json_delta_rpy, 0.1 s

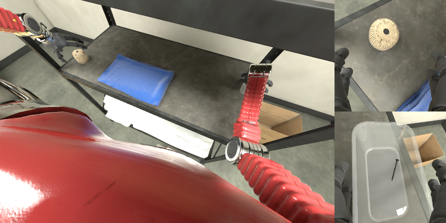R 693 -242 903, 60 -33 -73, -29 -94 18, 126, tips 18 -74 147, 18 74 146, -18 75 146, -18 -75 146. L 412 787 980, 48 24 -85, 77 -58 27, 126, tips 18 74 147, 18 -74 146, -18 -74 146, -18 74 146. Head 25 63. Camera 77 26 1427, 41 19 -89, 42 -91 0

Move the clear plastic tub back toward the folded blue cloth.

{"left": {"position": {"x": 1.3, "y": 3.3, "z": 2.3}, "rotation": {"roll": 0.8, "pitch": 0.0, "yaw": -0.6}}}
